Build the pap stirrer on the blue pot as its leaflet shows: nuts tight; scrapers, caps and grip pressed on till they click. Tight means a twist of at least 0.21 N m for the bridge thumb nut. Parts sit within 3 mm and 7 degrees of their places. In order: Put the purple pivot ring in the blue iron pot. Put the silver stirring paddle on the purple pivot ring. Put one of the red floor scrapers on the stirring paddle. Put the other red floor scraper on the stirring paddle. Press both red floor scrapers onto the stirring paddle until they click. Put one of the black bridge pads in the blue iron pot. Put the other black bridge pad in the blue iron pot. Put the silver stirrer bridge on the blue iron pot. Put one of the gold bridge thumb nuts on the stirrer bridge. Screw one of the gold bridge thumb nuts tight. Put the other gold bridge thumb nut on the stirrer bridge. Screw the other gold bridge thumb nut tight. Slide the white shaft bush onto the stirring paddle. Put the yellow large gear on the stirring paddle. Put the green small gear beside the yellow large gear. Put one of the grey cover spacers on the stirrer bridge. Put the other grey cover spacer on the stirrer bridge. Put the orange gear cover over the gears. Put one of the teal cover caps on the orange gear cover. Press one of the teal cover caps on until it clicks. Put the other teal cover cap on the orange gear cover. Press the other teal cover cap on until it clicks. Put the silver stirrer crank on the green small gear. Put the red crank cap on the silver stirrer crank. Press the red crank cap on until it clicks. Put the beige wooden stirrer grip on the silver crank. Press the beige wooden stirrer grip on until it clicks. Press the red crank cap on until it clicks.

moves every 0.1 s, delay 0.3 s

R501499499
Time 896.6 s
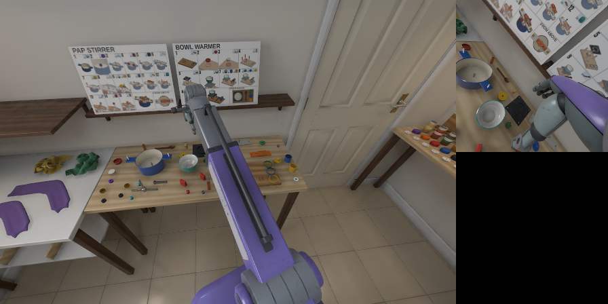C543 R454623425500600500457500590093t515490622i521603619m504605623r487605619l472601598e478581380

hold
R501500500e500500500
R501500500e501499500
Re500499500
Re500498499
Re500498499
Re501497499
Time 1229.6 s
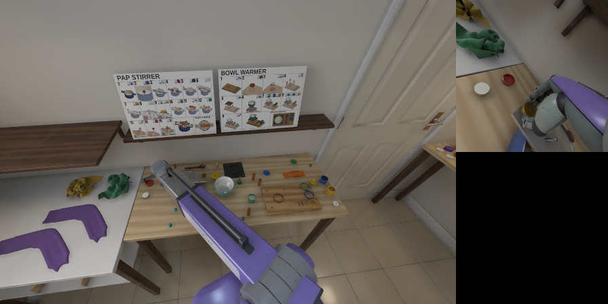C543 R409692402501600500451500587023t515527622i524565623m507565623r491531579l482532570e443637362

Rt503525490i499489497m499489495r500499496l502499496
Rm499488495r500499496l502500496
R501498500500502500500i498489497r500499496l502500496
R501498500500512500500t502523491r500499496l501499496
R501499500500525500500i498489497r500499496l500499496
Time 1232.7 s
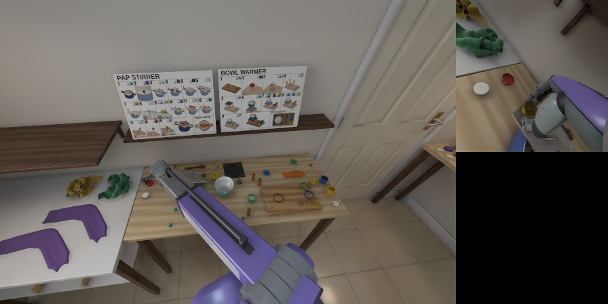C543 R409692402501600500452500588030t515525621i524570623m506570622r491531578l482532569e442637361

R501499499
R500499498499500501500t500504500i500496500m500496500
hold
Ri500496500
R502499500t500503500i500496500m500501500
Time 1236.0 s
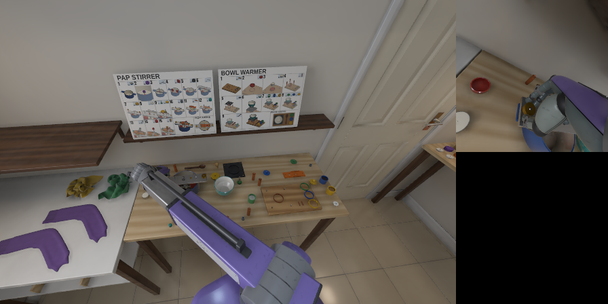C543 R409692402500600500522500598024t514528621i524567623m505567622r492528566l483531556e426638358

R501499499500480500500i499500500m501500500l500500507
R501499500500461500500t501500501r500501504l500501507
R502499500500451501500r499502506l499501507
R502499500500453501500l499501506
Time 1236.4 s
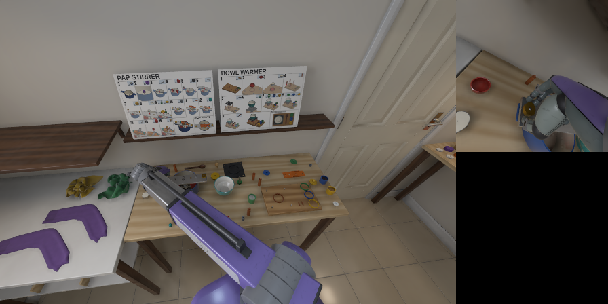C543 R409692401500600500521500598030t514525621i524569623m505569622r492528569l483531559e426638358

R501498500501470501500i500501500
Rl500501502
R501499500500497501500r500501501
hold
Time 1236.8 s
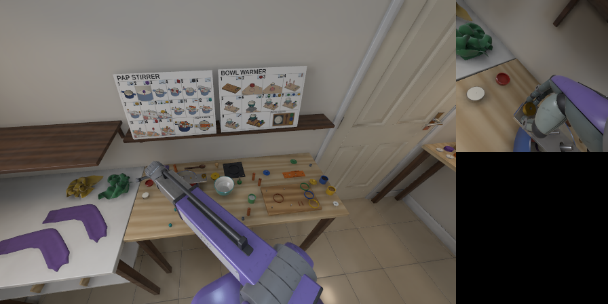C543 R409692402501600499461501592030t515525622i524569623m506569622r491530576l482532568e440637360

hold
Rt500501500i500499500
Rt500505500i500496500m500496500
hold
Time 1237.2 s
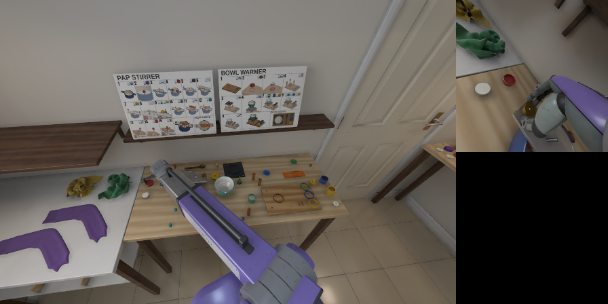C543 R409692402500600500451500587030t515525622i524570623m506569622r491531578l482532570e443638362

Rt500504500i500495500
Rt500504500i500495500m500496500
Rt500504500i500495500
Rt500504500m500496501
Rt501512496i499493499m500495498r500499498l501500499
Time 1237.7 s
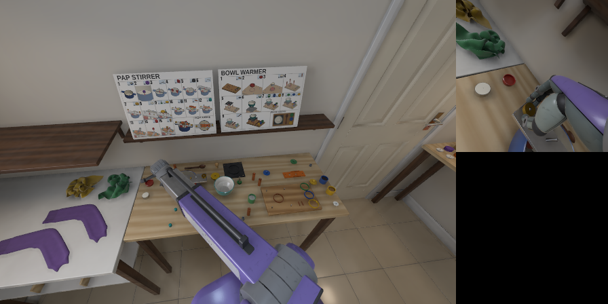C543 R409692402500600500451500587023t515529622i524566623m506566622r491532578l482532570e443638362

R501499499500503500500t503524490i498488497m499489495r500499496l501499496
R501499500500514500500t503526488i498486496m499487494r500499496l502499496
R501499500500526500500t503521491i498489497m499490496r500499496l502499496
R501499500500532500500t503518493i498491498m500491497r500499496l502500496
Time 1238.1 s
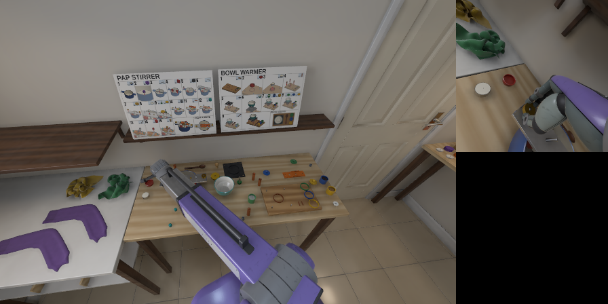C543 R409692402500600500451500587015t515532622i524562623m506562623r491531578l482533570e443637362

R501499500500534500500t503515495i498493498m500493497r500499496l501499496
R502499500500534500500t504511497i498494499m501494498r500499496l501499496
R502499500500532499500t505509497i499496499m500495498r500499496l500499496
R502499499500520499500t505508498i499497499m500496498r500499496
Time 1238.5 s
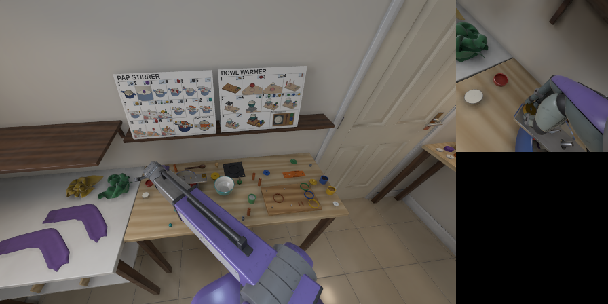C543 R409692402500600500480500598015t513532622i524561623m505563623r491530573l483531564e436638358

Rt505507498r500500496l500501500
Rt506508498i498496499l500501502
Rt506512497i497493499m500493498
Rt505511497i498493498m500494498l501500500
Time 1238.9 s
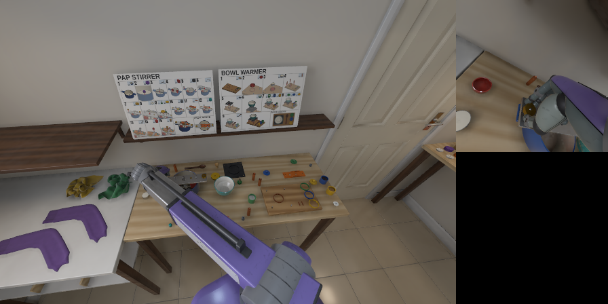C543 R409692402500600500521500598019t512530622i525563623m506565623r492529569l483530559e426638358

Rt500502500i500499500m500499500r500499500l500500499
Rt498498500i501502500m500503500r500500501
Rt498497500
Rt498496500i501503500m500504500
